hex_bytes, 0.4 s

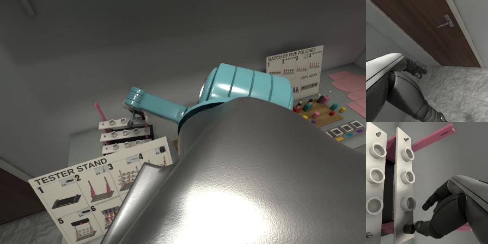R -216 592 563, 22 92 32, -83 0 56, 13, tips 13 27 124, 16 67 126, 6 44 74. L -475 198 -163, 0 100 0, 95 0 -32, 96, tips 15 12 123, 21 -106 124, 4 -106 125. Base. Head -71 50. Camera 750, 0 76 65, 100 0 0

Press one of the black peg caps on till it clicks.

79779B5EC800800800D8C7F47F27FD800800800800800800800800800800800800000800800800800800800800800800800800800800800
